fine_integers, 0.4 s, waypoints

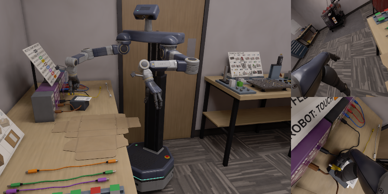R 548 -338 125, 34 25 -91, -67 -61 -42, 10, tips 15 32 125, 23 57 125, 7 58 125, -10 42 56, -22 41 51. L 504 334 181, 7 -1 -100, -28 -96 -1, 96, tips 15 12 123, 24 -104 125, 6 -106 125, -10 -40 66, -21 -39 59. Base. Camera 1525 942 667, -79 -51 -35, -55 84 2
54817,-33776,12499,-25066,11199,-3015,1036,1529,3240,12463,2340,5732,12508,707,5819,12537,-1010,4205,5622,-2183,4143,5086,50363,33351,18138,31037,-4462,1072,9600,1518,1236,12269,2362,-10421,12483,636,-10620,12550,-990,-4015,6621,-2146,-3942,5939,0,0,0

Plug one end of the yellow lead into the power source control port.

57960,-36994,12428,-25222,10912,-3094,55,1691,5392,11660,2215,4803,12141,604,4829,12062,-1058,4156,5684,-2108,4059,5151,50362,33343,18136,31033,-4460,1061,9600,1513,1232,12268,2380,-10606,12480,653,-10686,12529,-991,-4015,6602,-2125,-3951,5944,-6,4,1
